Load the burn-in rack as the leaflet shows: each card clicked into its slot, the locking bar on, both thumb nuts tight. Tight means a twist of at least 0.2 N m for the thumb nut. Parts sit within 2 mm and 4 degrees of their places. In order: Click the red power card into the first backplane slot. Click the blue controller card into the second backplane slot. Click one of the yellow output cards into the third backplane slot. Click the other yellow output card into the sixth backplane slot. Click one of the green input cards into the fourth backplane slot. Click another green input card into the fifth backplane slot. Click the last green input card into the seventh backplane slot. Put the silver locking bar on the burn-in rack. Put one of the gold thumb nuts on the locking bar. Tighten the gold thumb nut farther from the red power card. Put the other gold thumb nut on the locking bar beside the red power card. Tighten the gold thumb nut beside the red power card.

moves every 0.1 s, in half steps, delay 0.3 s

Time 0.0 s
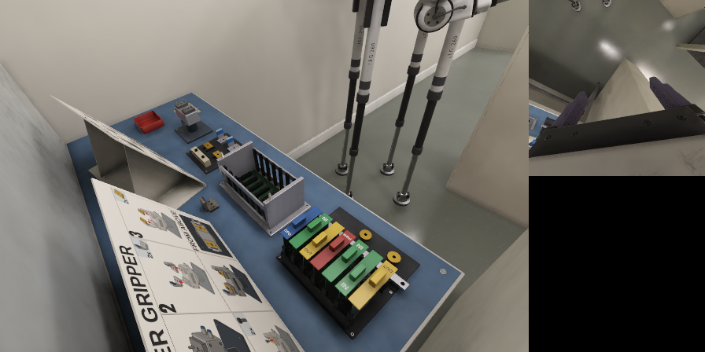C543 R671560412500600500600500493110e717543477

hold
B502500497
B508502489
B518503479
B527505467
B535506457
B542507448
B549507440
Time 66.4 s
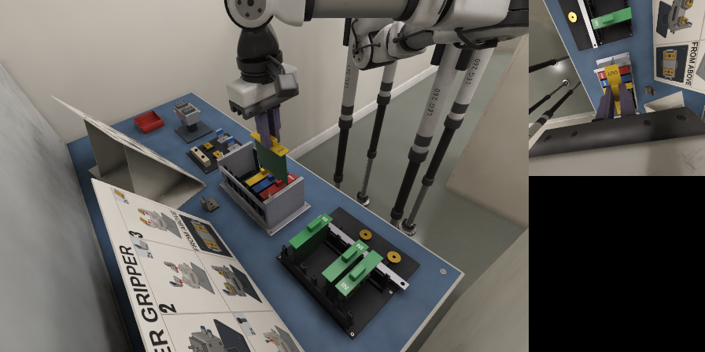C543 R494574351501600499423500437011e582530361

R485500531500460500500e484496500
R483500530500460500500e479512494
R483500532500460500500
R483500532500460500500
R483498532500462500500e480492502
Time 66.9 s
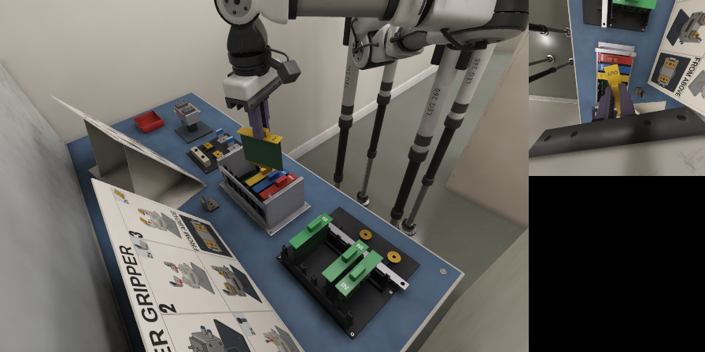C543 R489574360500600499450500413011e578530360

R483500532500462500500e477512494
R483502530500460500500
R481500532500460500500
R483498532500462500500e479492504
R483500532500462500500e476510495
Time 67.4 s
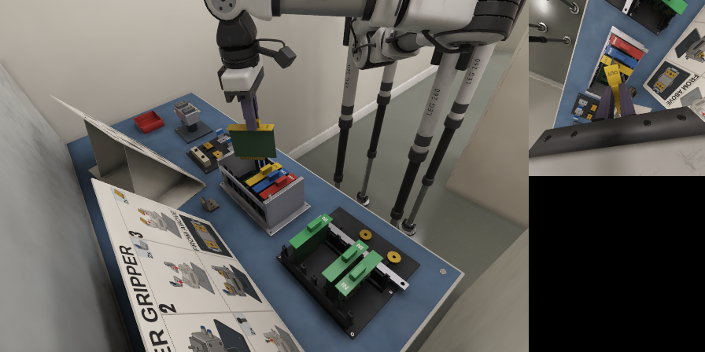C543 R485574368501600499484499401011e573531360

R483500530500460500500
R483500532500460500500
R483500530500460502500e479494504
R483506528500462502500e477516494
R486516523500462502500
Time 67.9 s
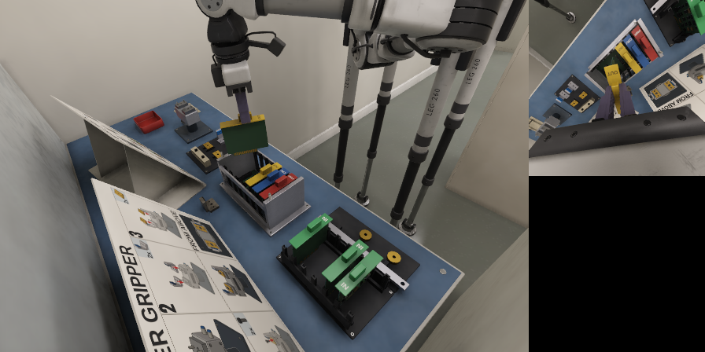C543 R480574376501600499520499402011e567531360

R488526519500462502500
R493540513498468504500
R497552506497476506500e501530488
R500550502497488506500e502548482
R502538500498496504500
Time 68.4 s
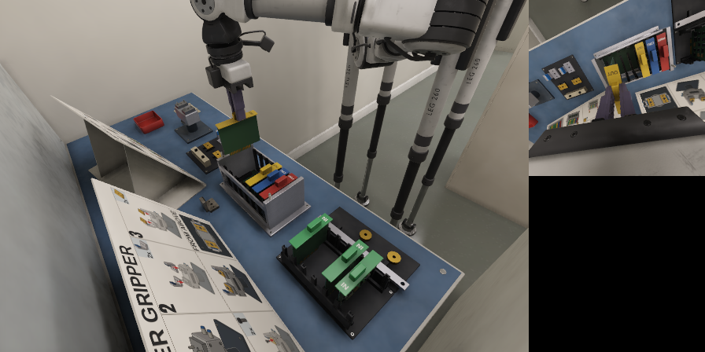C543 R476578383500600499553499415011e562531359

R502518500
hold
R500500500
hold
hold
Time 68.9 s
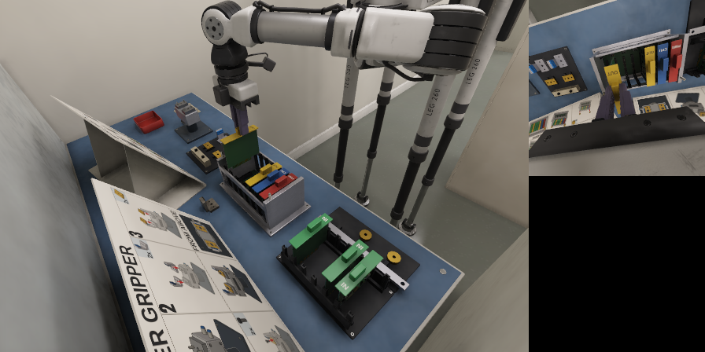C543 R475588384497600496562499421011e563538357

R500504500
R500508500502500500500
R500510500
R500508500
R502508500
R502506500
